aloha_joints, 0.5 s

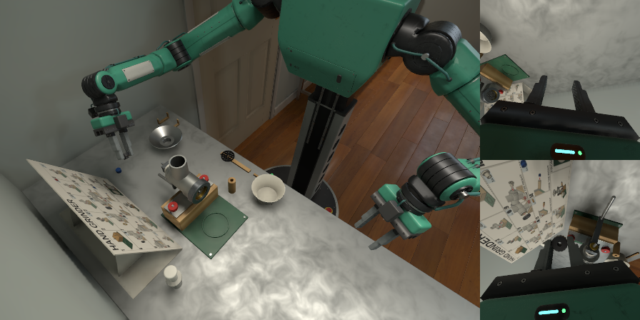R joints 39 43 -26 84 80 -79 88, 685 -323 226, 28 56 -78, -88 -18 -44, 26. L joints 6 64 -5 130 66 -80 6, 483 355 263, 40 -22 -89, 53 85 2, 46. Torso joints 820. Base. Camera 889 286 864, -50 -39 -77, -63 77 2
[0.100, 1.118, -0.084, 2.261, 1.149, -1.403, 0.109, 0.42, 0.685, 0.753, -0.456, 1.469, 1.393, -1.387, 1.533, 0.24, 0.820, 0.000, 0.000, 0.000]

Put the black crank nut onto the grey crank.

[0.103, 1.117, -0.087, 2.258, 1.148, -1.404, 0.108, 0.42, 0.373, 0.632, -0.195, 1.282, 1.956, -1.434, 1.082, 0.00, 0.821, 0.000, 0.000, 0.000]
